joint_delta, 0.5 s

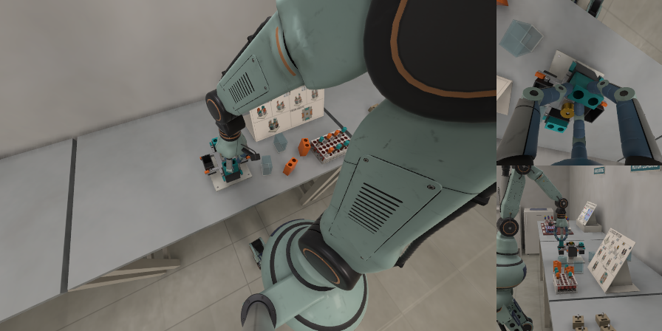R joints -16 3 128 0 42 -72, 328 105 161, 0 3 -100, 4 100 3, 27, tips 0 -19 145, 19 11 146, -19 11 146. Torso joints 291. Base. Camera 32 182 665, 45 -21 -87, -42 -91 0

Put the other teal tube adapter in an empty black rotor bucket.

R501516508500476499485t500511495i480493490m520492490 B500500500
